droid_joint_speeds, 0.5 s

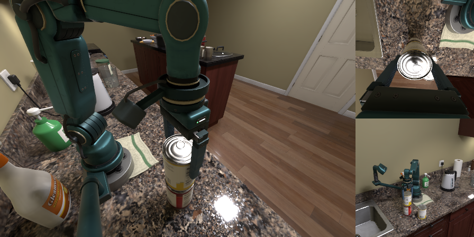R joints 43 7 93 0 81 -43, 151 -197 187, 0 0 -100, 0 100 0, 75. Camera 50 -329 420, 45 65 -61, 82 -57 0

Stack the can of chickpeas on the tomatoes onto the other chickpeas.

[0.00, 0.01, -0.28, 0.00, 0.28, 0.00, 0.19]
